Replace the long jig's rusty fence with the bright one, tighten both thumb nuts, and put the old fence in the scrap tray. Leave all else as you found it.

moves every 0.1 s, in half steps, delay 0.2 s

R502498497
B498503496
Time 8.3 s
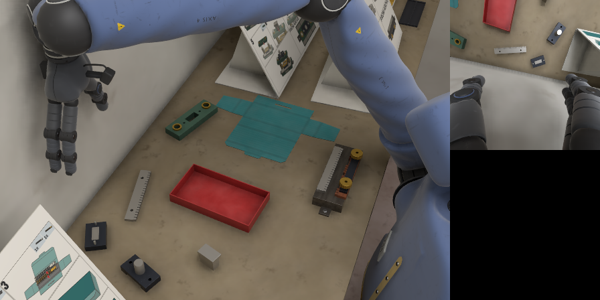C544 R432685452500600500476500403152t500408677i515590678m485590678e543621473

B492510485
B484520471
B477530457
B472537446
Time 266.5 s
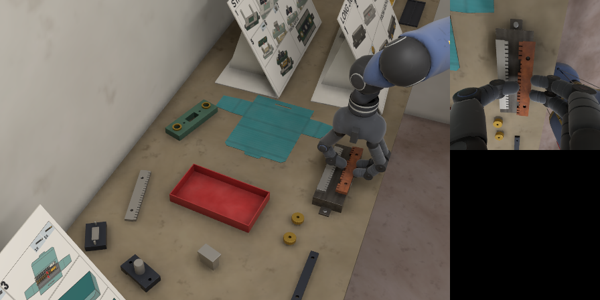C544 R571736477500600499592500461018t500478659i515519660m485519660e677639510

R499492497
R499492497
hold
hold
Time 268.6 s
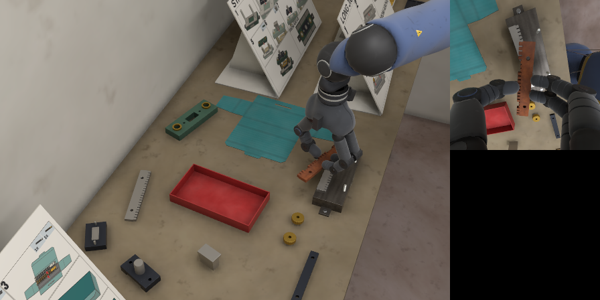C544 R553726474501600500569500428018t500478659i515519660m485519660e660632503

R450496485502530501500e462486478
R449498487501530503500i500490496e458500492
R448500488501530503500e453504496
R446496487502530501500e448504495
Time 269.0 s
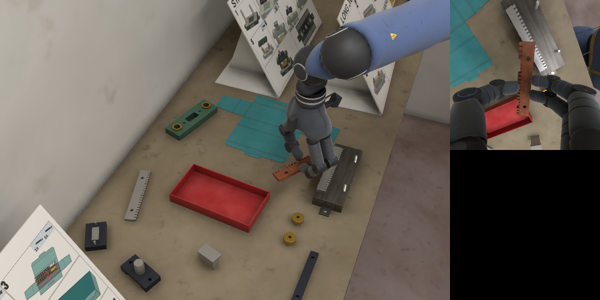C544 R542726471501600500551500414018t500478659i515519660m485519660e649628498

R446496484500530500500e447506494
R446496487500530500500e449506494
R448498488502530501500e451508495
R448498488501530503500e453506492
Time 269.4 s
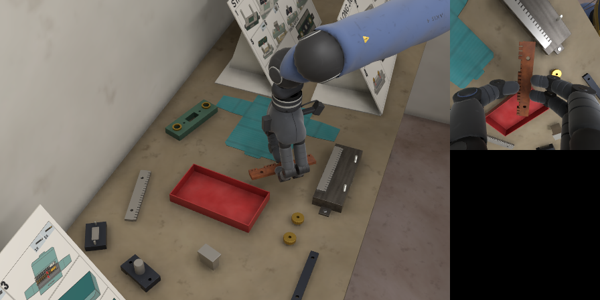C544 R530726469501600500530500404018t500478659i515519660m485519660e638628496

R449498487499528502500e459498479
R451500488500528500500e461490468
R453498489502528501500e458496476
R453498489502528501500e456506486
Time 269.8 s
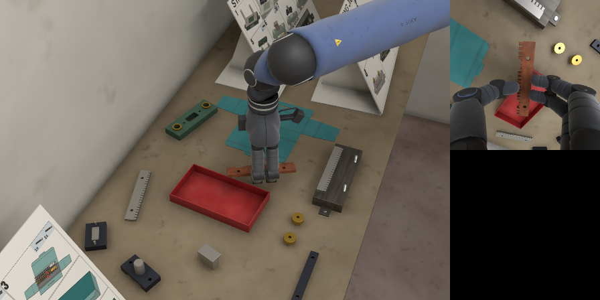C544 R518727467501600500507500400018t500478659i515519660m485519660e627628492

R455500488500528500500e458512492
R455498488499526502500e458512492
R456498486502524501500
R460502489502524501500
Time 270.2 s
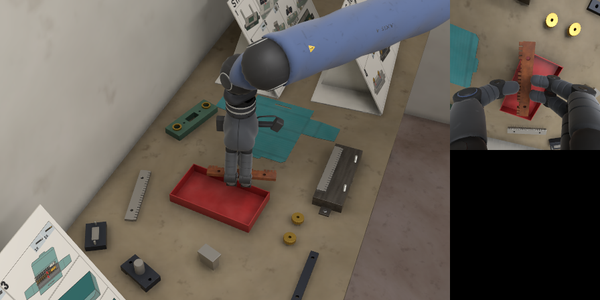C544 R508727465501600500485500401018t500478659i515519660m485519660e617628487

R464512489502524501500
R473518494500522500500
R484526495500520500500
R493528496501518503500
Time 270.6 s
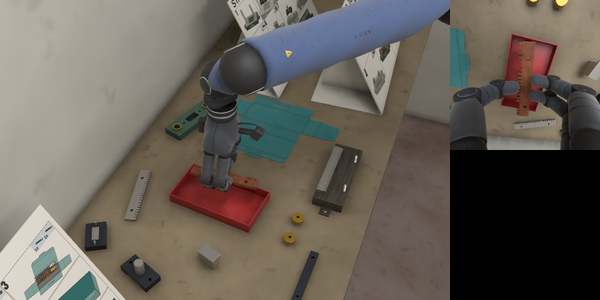C544 R499729463501600500466501406018t500478659i515519660m485519660e608631485

R499526497501512503500
R502522497
R500520496
R499516497500500500500
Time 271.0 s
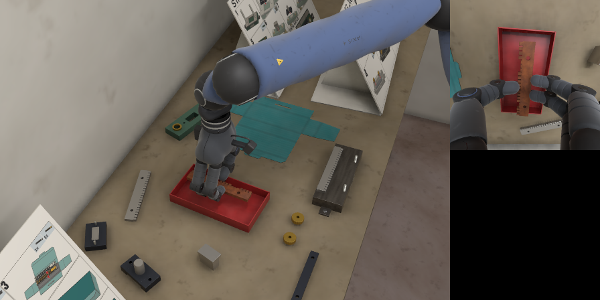C544 R496735463500600500454500411018t500478659i515519660m485519660e604636489

R501508498
hold
hold
R499496497
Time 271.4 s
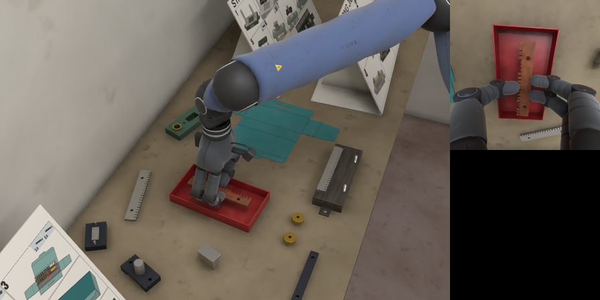C544 R496739463500600500454500411018t500478659i515519660m485519660e603638491

hold
R499498497
R501500498
R501502498
R500502500e497502498
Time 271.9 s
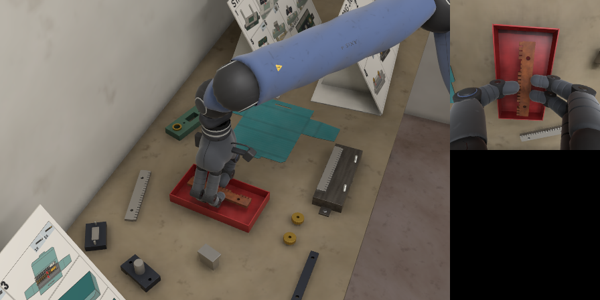C544 R496739463500600500454500411018t500478659i515519660m485519660e603638491

R498502499t500515490m500490496e497502498
R499502497e496504502
R500504496e497506505
R499504497e496506507
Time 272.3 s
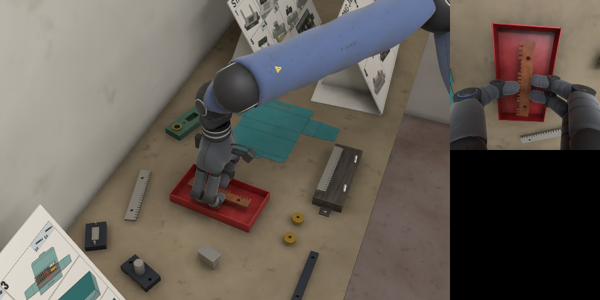C544 R496741463501600500454500411018t500479659i515519661m485519660e603638491

R499504497e496506507
R501504498e497506505
R501504498e497506505
R499502497e497506505
